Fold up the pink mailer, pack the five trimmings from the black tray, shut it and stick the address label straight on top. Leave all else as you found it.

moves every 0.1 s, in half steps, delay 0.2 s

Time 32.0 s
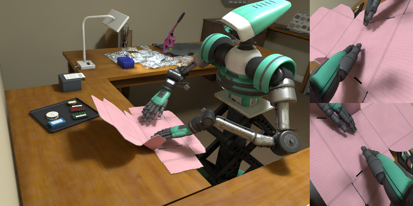C527 R523670547505600505431507428028t555604575i527641600m504653602r482645598l460623585e550649641 L540676496490599502597511476030t555396574i527357597m505347602r482355597l460377585e649648472

R473502489498494500500 L476500493500492500500
R476500493500494500500 L474500493500490500500
R474500493500494502500 L474498493500490500500
R476500493500494502500 L474498493500492500500
R476500493500494500500 L480498495500494500500
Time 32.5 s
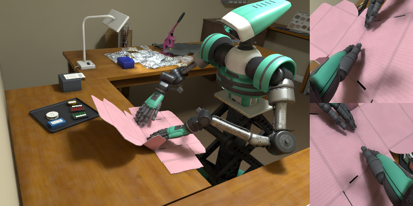C527 R515672544505600506434507425028t555604575i527641600m505653602r482645598l460623585e548648639 L534677494490599502598510484030t555396574i527357597m505347602r482355597l460377585e643649473

R474498491500494500500 L490500498500496500500
R476498491500494500500
R478500491498494500500
R482500493
R490498496
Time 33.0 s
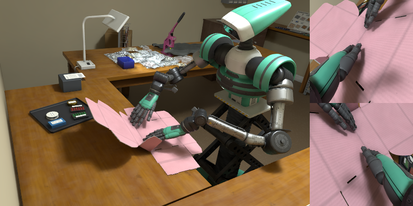C527 R509672542504600506439507421028t555604575i527641600m504654602r482645598l460623585e546646636 L531677493490599502599510487030t555396574i527357597m505347602r482355597l460377585e641649474

R504492502 L510494504
R520480509 L531482515
R526474507500492500500 L549476520500502502500
R518476493500476500500 L561478511500506504500
R503482478498462500500 L568490493502516508500
